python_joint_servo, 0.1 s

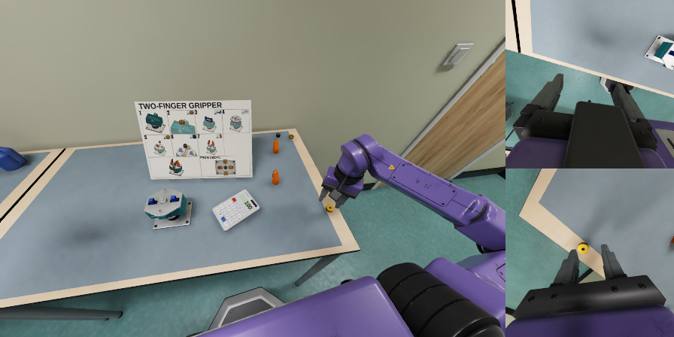R joints 146 99 40 135 46 124 -140, 346 -346 868, 0 1 -100, 69 73 1, 42. L joints 170 79 39 96 -5 -159 84, 398 480 1075, 0 0 -100, 0 -100 0, 94. Torso joints 640. Base. Head -15 48. Camera 126 -21 1355, 65 -17 -74, -26 -97 0
right.servo_j([2.555, 1.735, 0.703, 2.362, 0.810, 2.156, -2.444])
right.gripper.move(0.042)
left.servo_j([2.967, 1.376, 0.680, 1.673, -0.080, -2.778, 1.471])
left.gripper.move(0.094)
torso.move(0.640)
base.move(0.000, 0.000, 0.000)
head.move(-0.262, 0.838)

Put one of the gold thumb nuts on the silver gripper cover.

right.servo_j([2.485, 1.816, 0.715, 2.362, 0.711, 2.161, -2.550])
left.servo_j([2.967, 1.376, 0.681, 1.674, -0.081, -2.778, 1.471])
